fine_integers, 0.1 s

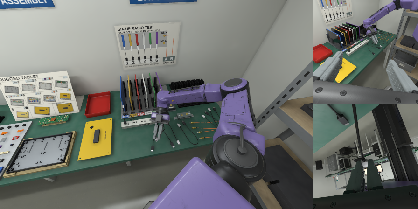R 352 -278 932, -48 68 -55, -85 -52 10, 12. L 383 217 1187, 13 -95 -29, -98 -8 -18, 94. Base. Head -42 47. Camera 109 -54 1536, 51 -46 -73, -67 -74 0
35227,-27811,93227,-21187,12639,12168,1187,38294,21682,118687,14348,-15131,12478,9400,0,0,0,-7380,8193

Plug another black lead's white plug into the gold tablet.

36837,-26875,95971,-17133,14280,14021,0,38312,21677,118687,14353,-15132,12477,9400,-17,1,5,-7374,8196
